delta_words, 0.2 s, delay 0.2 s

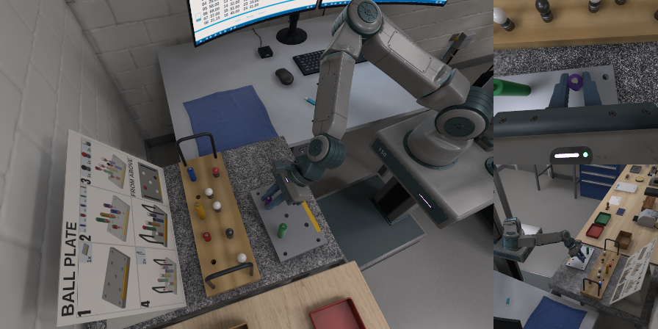R 49 685 304, -58 79 -21, -34 0 94, 19. Camera 1643, -1 85 53, 100 2 0

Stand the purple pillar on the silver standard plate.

R down 15 close 19
